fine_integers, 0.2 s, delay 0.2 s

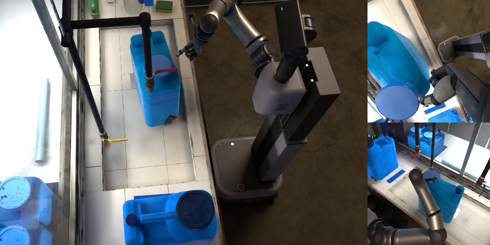R 440 -151 365, 83 18 -53, -51 -12 -85, 6, tips 6 11 103, 17 29 60, 5 31 62, -8 28 57. Camera 596 772 1566, -9 -45 -89, -99 12 4
44010,-15053,36499,-17403,13993,-7837,615,577,1135,10327,1679,2934,6027,456,3086,6195,-773,2763,5659

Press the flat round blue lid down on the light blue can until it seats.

37290,-16172,37206,-17449,14036,-7787,562,555,1140,10328,1705,2940,6108,456,3059,6115,-771,2764,5653
